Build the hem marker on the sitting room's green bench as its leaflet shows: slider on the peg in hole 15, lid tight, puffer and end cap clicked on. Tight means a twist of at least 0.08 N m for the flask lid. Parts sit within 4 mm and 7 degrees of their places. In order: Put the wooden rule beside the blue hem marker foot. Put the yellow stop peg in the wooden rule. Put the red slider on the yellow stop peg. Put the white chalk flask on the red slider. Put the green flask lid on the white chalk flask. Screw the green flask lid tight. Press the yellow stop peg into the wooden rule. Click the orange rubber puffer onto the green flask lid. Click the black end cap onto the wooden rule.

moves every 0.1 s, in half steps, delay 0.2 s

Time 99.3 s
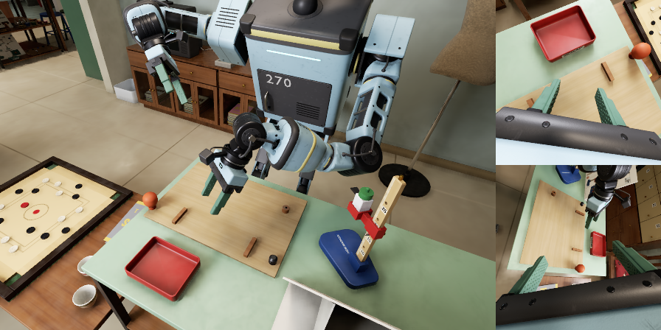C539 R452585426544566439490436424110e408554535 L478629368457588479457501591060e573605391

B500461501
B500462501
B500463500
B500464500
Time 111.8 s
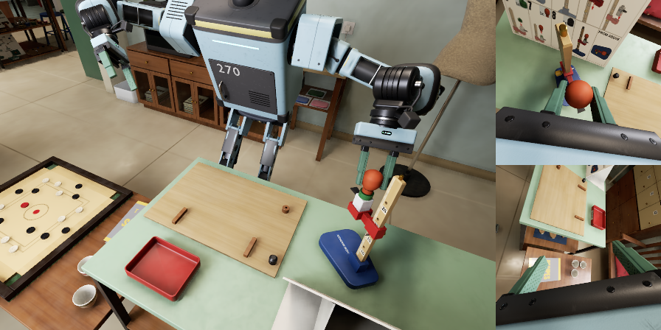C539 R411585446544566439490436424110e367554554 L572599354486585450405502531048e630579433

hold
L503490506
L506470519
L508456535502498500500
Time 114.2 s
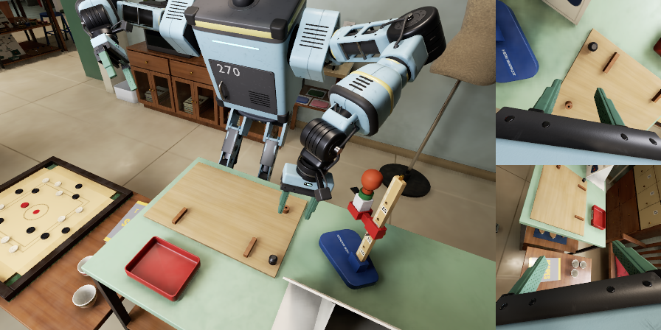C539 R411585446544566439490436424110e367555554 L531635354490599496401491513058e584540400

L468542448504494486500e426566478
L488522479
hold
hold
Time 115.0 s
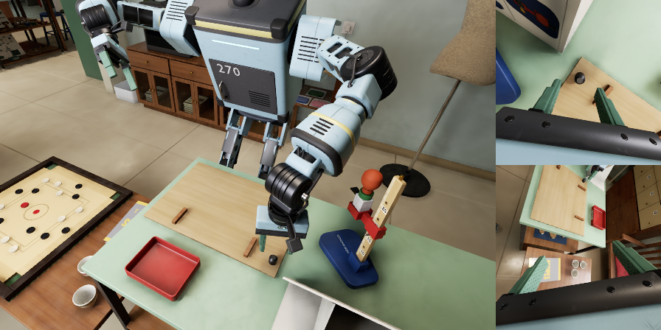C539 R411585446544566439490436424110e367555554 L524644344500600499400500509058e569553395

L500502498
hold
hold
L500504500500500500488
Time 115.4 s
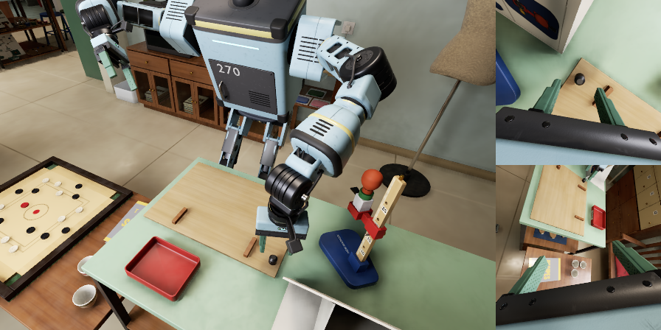C539 R411585446544566439490436424110e367555554 L524645343500600499400500509058e569553395

L498522500
L494540497
L496544498
L498536498e494532497
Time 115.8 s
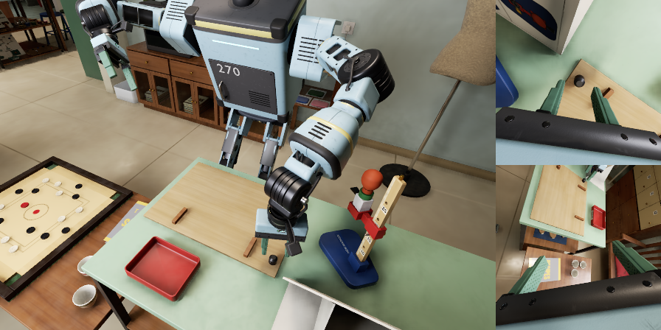C539 R411585446544566439490436424110e367555554 L524650343500600500400500509046e567556394

L500532500e500532500
L502528500e500528500
L502518500
hold
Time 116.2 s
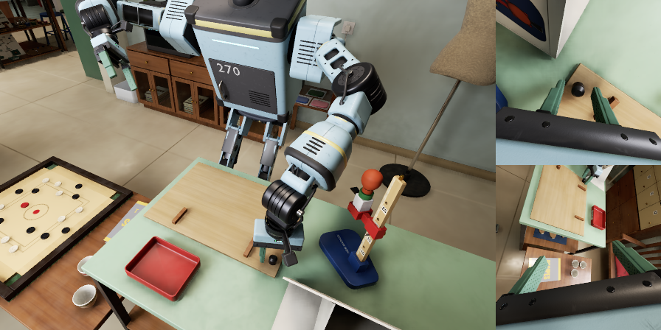C539 R411585446544566439490436424110e367554554 L524657343500600500400500509046e566562394

hold
hold
hold
L500500500500500500460
L500500500500500500460
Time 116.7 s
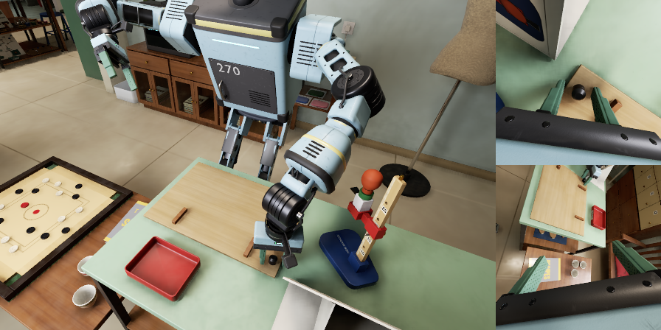C539 R411585446544566439490436424110e367554554 L524657343500600499400500509045e567563394

L500498500500500500463
hold
L500500500
hold
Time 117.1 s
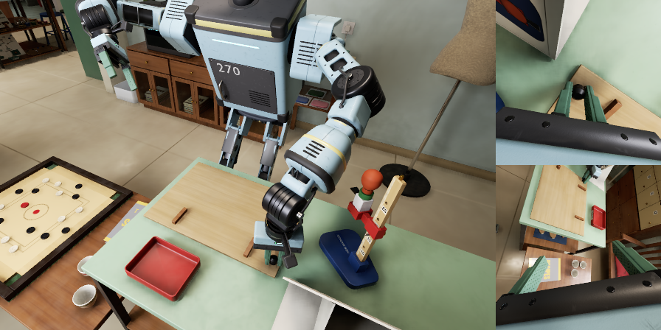C539 R411585446544566439490436424110e367554554 L524657343500600499400500509021e567563394

L500490500
L500472500
L500456500
L500454502
L500464502
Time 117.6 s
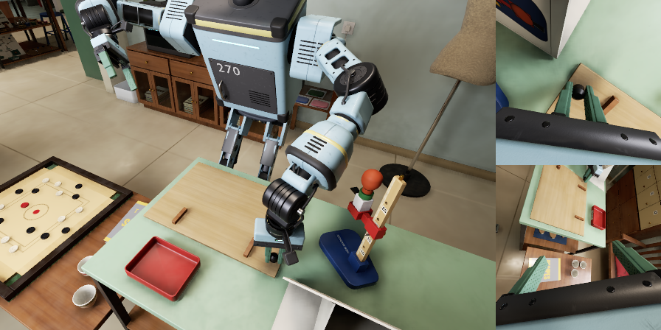C539 R411585446544566439490436424110e367554554 L524650343499600499400500509021e568559394

hold
hold
hold
hold
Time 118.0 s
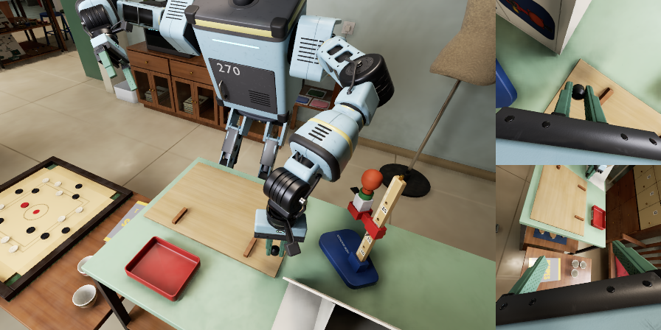C539 R411585446544566439490436424110e367554554 L524647343500600499400500509021e569556394

L511454507499500510500
L525410515498498520500
L532390524497498526500
L532396534497500524500
L536398536495500524500
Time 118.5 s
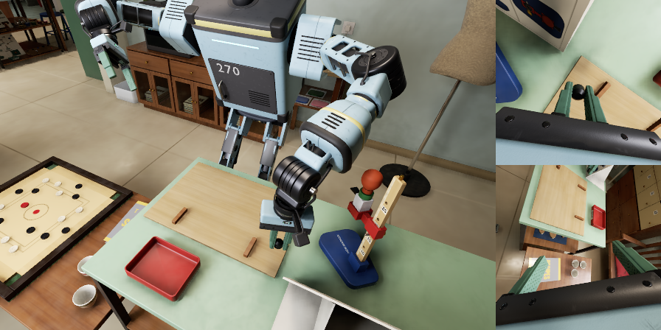C539 R411585446544566439490436424110e367554554 L527635345490599498401490508021e584548398

L540400537495498524500
L548404540493494523500
L554408538491492523500
L562412535490490521500
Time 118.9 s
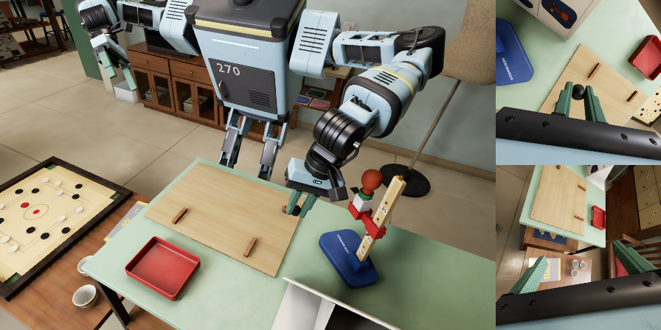C539 R411585446544566439490436424110e367554554 L535613353473596493404473508021e607542410

L571416532490488521500e594552579
L578422527488486521500
L583428517490484519500
L577428493495484509500
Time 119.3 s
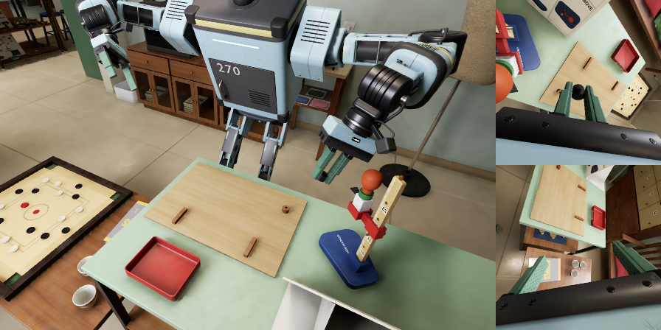C539 R411585446544566439490436424110e367554554 L551592361457588480410457502021e627552428

L572426466500486496500
L557426442510490479500
L544430430522490466500
L538450430527488455500
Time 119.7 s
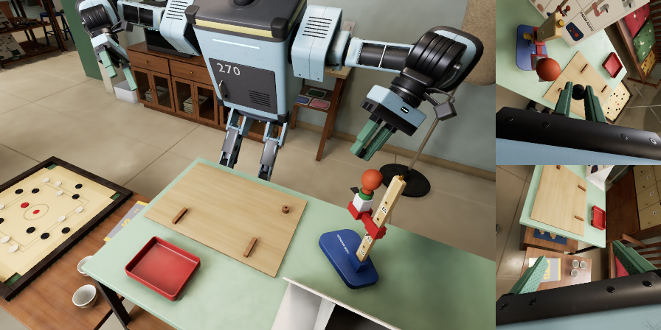C539 R411584446544566439490436424110e367554554 L567576356460589477410458493021e629551430

L535476436530488449500
L530510451525490455500
L522540466518492468500
L514536481508494483500
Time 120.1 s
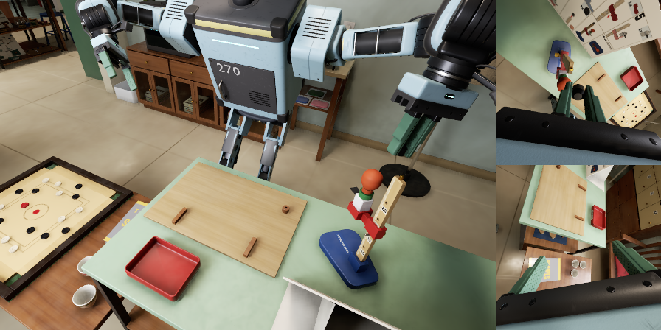C539 R411585446544566439490436424110e367554554 L574570344489599493403488481021e608532415

L505514494503498492500
L500500500
hold
L500502500
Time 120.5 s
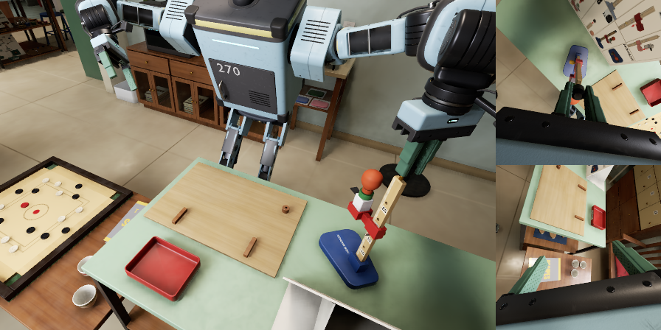C539 R411584446544566439490436424110e367554554 L576575341501600499403500478021e603532412

L498512500
L498522502
L498522500
L500518498
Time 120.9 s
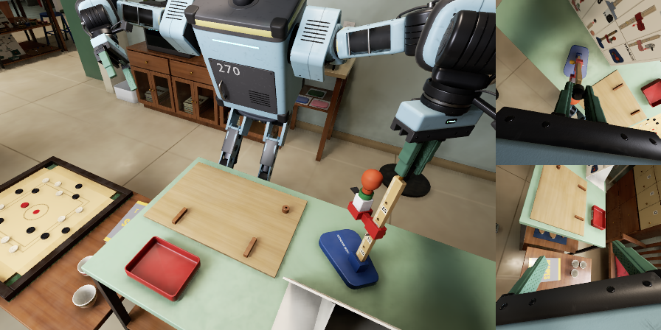C539 R411585446544566439490436424110e367554554 L576577341501600499402501478021e604533412

L500510500
L500504500
hold
hold
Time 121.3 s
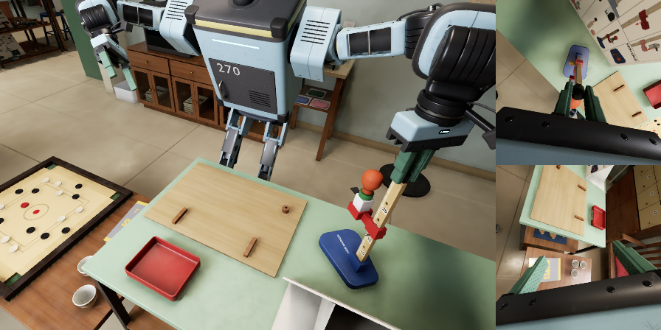C539 R411585446544566439490436424110e367554554 L576580340501600499403501478021e604533412

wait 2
L500502500
L498506500
L500510500
L500514500
L502516500
L502518498
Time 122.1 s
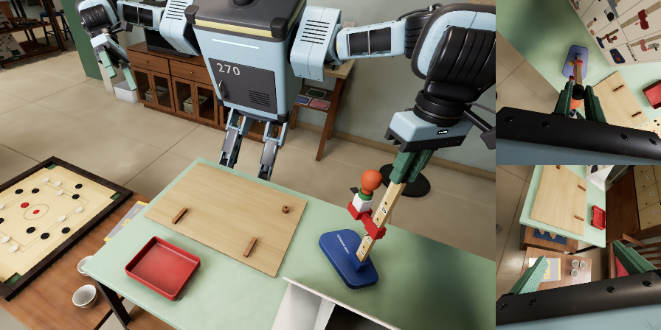C539 R411585446544566439490436424110e367554554 L575581341501600498402500478021e604534412

L502518498
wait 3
L502510498
L502502500
L502494500502500500500
L502488500
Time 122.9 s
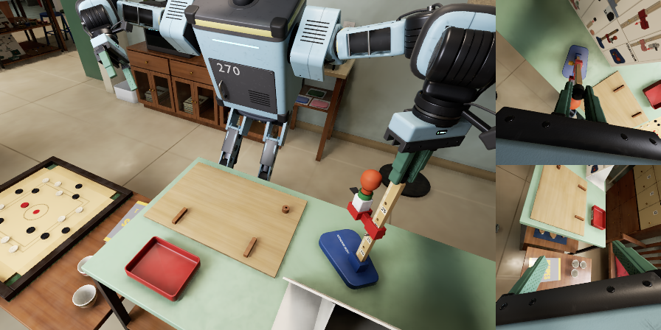C539 R411585446544566439490436424110e367554554 L575581341501600498402501478021e604533412

L500488502
L498494502
hold
hold
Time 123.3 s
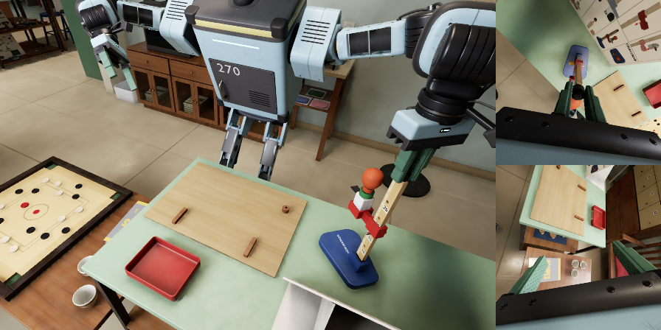C539 R411584446544566439490436424110e367554554 L575579341501600499402501478021e604533412

L500502500
L500506500
L500510502
L500510502
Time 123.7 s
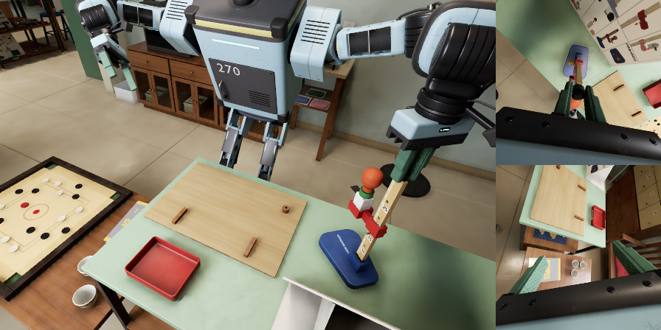C539 R411585446544566439490436424110e367554554 L575580340501600499402501478021e604533412

hold
hold
L500504500500500500540
L500504500500500500540
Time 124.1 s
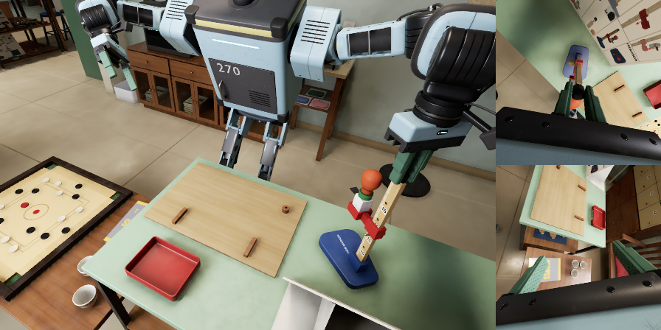C539 R411585446544566439490436424110e367554554 L575581341501600499402501478021e604533412

L502504500502500500540
L500500500502500500531
hold
hold
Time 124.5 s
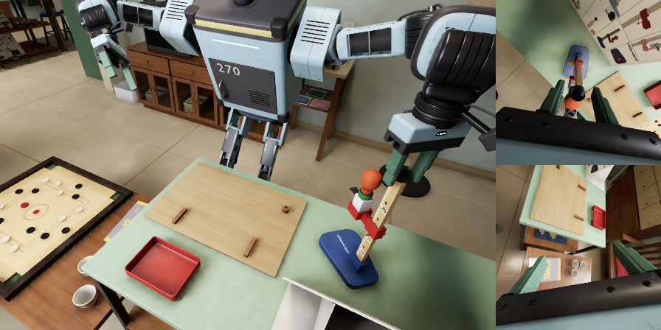C539 R411585446544566439490436424110e367554554 L576581341501600499402501478068e604534412

L500488500
L500468500
L504452502498500502500
L511444507493502505500
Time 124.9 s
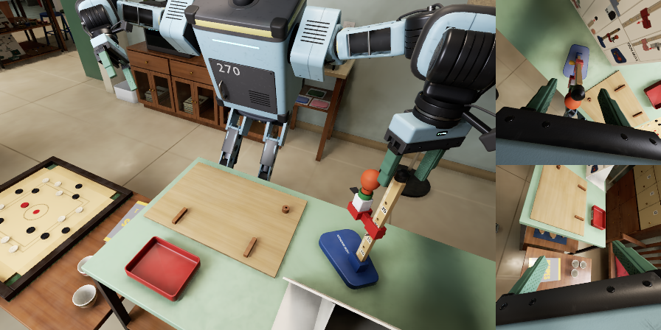C539 R411585446544566439490436424110e367554554 L575579341501600499402501478070e603532412

L530456519484504514500
L554482536475506525500
L570506544468506533500
L571522532466508536500
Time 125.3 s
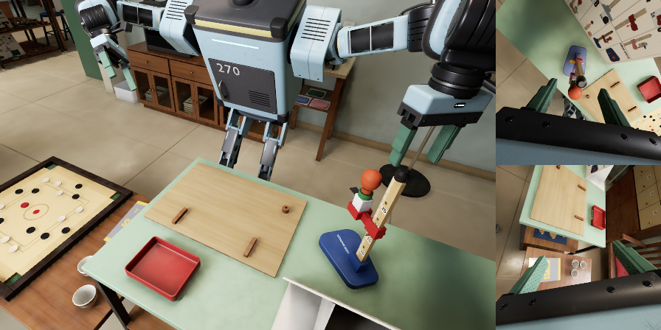C539 R411585446544566439490436424110e367554554 L580569344494599491402492480070e616535420

L561526509475506529500
L533510474500502504500
L508486445522498482500
L492470443534494466500
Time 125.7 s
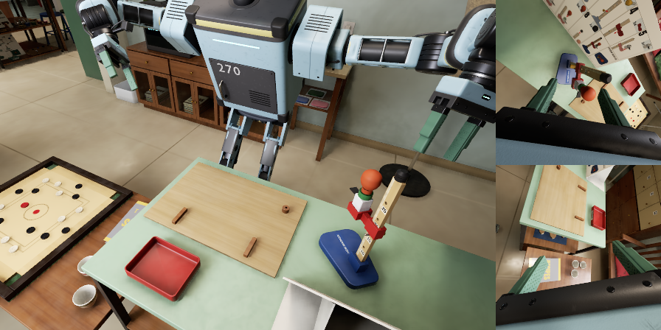C539 R411584446544566439490436424110e367554554 L594574348472592472406467488070e629549430

L490464465541490456500
L492470485532492463500
L494484495514496481500
hold
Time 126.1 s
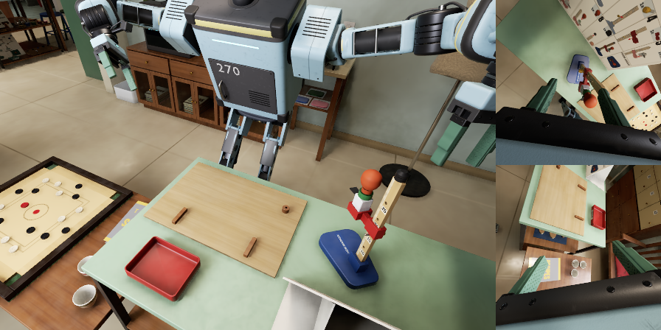C539 R411585445544566439490436424110e367554554 L593567339498600498402498479070e605529414

hold
hold
hold
L498500500
